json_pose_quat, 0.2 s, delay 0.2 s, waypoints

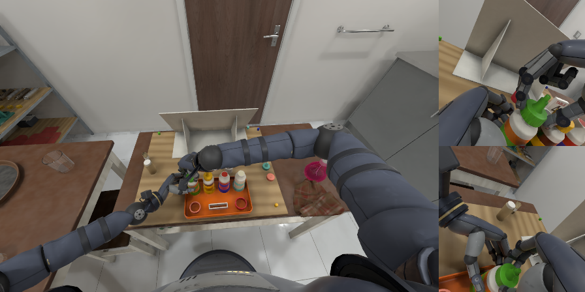R 442 77 142, -1 0 -100, 67 74 -1, 27, tips 15 25 124, 24 67 126, 6 67 125, -10 42 56, -22 42 51. L 443 82 88, 11 -93 -35, -99 -12 0, 38, tips 15 -18 124, 21 -71 126, 4 -71 125, -12 -69 122, -28 -88 110. Base. Camera 127 -7 700, 63 -6 -77, -9 -100 0
{"right": {"position": [0.442, 0.077, 0.142], "rotation": [0.003, -0.362, -0.932, 0.002], "gripper": 0.027, "thumb": [0.015, 0.025, 0.124], "index": [0.024, 0.067, 0.126], "middle": [0.006, 0.067, 0.125], "ring": [-0.010, 0.042, 0.056], "little": [-0.022, 0.042, 0.051]}, "left": {"position": [0.443, 0.082, 0.088], "rotation": [0.378, 0.615, -0.546, 0.424], "gripper": 0.038, "thumb": [0.015, -0.018, 0.124], "index": [0.021, -0.071, 0.126], "middle": [0.004, -0.071, 0.125], "ring": [-0.012, -0.069, 0.122], "little": [-0.028, -0.088, 0.110]}, "base": [0.000, 0.000, 0.000]}

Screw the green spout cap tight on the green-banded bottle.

{"right": {"position": [0.444, 0.076, 0.141], "rotation": [0.002, -0.732, -0.681, -0.001], "gripper": 0.013, "thumb": [0.018, 0.053, 0.115], "index": [0.022, 0.052, 0.120], "middle": [0.006, 0.053, 0.120], "little": [-0.021, 0.042, 0.051]}, "left": {"position": [0.443, 0.082, 0.087], "rotation": [0.379, 0.616, -0.545, 0.424], "gripper": 0.024, "thumb": [0.017, -0.046, 0.116], "index": [0.021, -0.054, 0.120], "middle": [0.005, -0.060, 0.122], "ring": [-0.011, -0.066, 0.121], "little": [-0.028, -0.089, 0.110]}, "base": [0.000, 0.000, 0.001]}
